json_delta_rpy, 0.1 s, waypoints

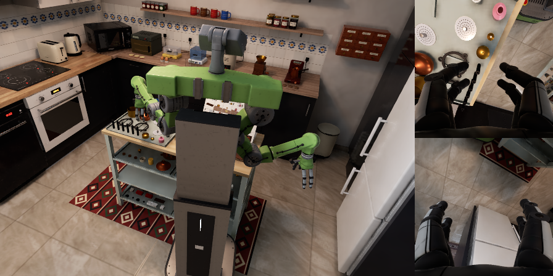R 161 -503 125, 3 -10 -99, 96 27 0, 126, tips 18 -74 147, 18 74 147, -18 74 147, -18 -74 147. L 460 544 177, 1 0 -100, -99 -15 -1, 55, tips 18 36 146, 18 -35 147, -18 -35 147, -18 35 147. Base. Camera -989 -100 1109, 81 10 -58, 17 -98 6

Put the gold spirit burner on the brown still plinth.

{"right": {"position": {"x": 0.6, "y": -1.3, "z": -1.0}, "rotation": {"roll": 0.2, "pitch": 0.4, "yaw": 0.5}, "thumb": {"thumb_x": 0.0, "thumb_y": 0.1, "thumb_z": 0.0}, "index": {"index_x": 0.0, "index_y": -0.1, "index_z": 0.0}, "middle": {"middle_x": 0.0, "middle_y": -0.1, "middle_z": 0.1}, "ring": {"ring_x": 0.0, "ring_y": 0.1, "ring_z": 0.0}}, "left": {"position": {"x": 5.8, "y": -4.1, "z": -73.7}, "rotation": {"roll": 0.2, "pitch": 0.3, "yaw": -12.3}, "thumb": {"thumb_x": 0.0, "thumb_y": 0.2, "thumb_z": 0.0}, "index": {"index_x": 0.0, "index_y": -0.3, "index_z": 0.0}, "middle": {"middle_x": 0.0, "middle_y": -0.3, "middle_z": 0.0}, "ring": {"ring_x": 0.0, "ring_y": 0.3, "ring_z": 0.0}}, "base": {"forward": -0.7, "left": 0.4, "turn_left": 0.0}}
